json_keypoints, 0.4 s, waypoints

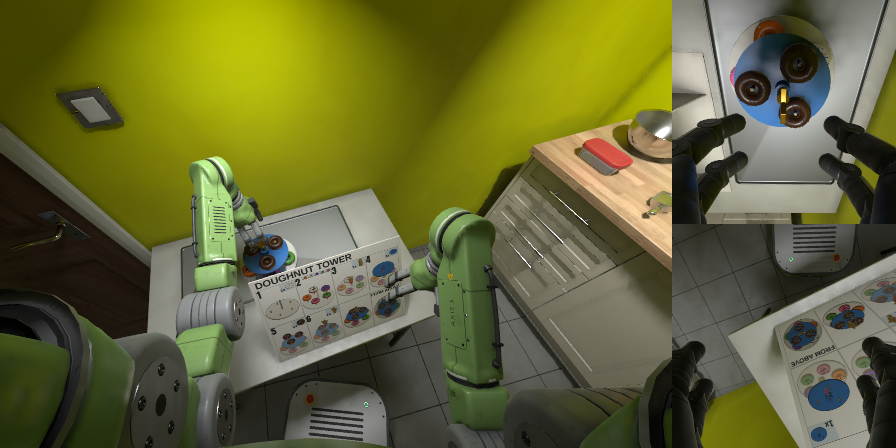R 348 -172 281, 0 0 -100, 0 100 0, 126, tips 18 -74 147, 18 74 147, -18 74 147, -18 -74 147. L 539 288 211, 9 -14 -99, 90 43 2, 65, tips 19 40 147, 18 -40 147, -18 -40 147, -18 40 147. Base. Camera 105 6 884, 58 5 -81, 8 -100 0
{"right": {"points": [348.5, -172.2, 400.6, 348.3, -245.3, 280.6, 348.3, -99.2, 280.6], "thumb": [18.4, -73.9, 146.7], "index": [18.4, 73.7, 146.7], "middle": [-18.4, 73.7, 146.7], "ring": [-18.4, -73.7, 146.7]}, "left": {"points": [527.5, 305.4, 329.4, 577.0, 306.2, 212.2, 500.4, 270.0, 210.2], "thumb": [18.6, 40.5, 146.6], "index": [18.4, -40.2, 146.8], "middle": [-18.4, -40.1, 146.8], "ring": [-18.4, 40.1, 146.6]}, "base": [0.0, 0.0, 0.000]}

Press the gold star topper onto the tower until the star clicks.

{"right": {"points": [348.5, -172.1, 400.7, 348.2, -245.1, 280.7, 348.2, -99.0, 280.7], "thumb": [18.4, -73.8, 146.7], "index": [18.4, 73.6, 146.7], "middle": [-18.4, 73.6, 146.7], "ring": [-18.4, -73.6, 146.7]}, "left": {"points": [507.0, 343.0, 359.6, 558.2, 352.1, 240.6, 467.9, 310.7, 240.0], "thumb": [18.6, 47.4, 146.6], "index": [18.4, -47.6, 146.8], "middle": [-18.4, -47.5, 146.8], "ring": [-18.4, 47.7, 146.6]}, "base": [0.0, 0.1, 0.000]}
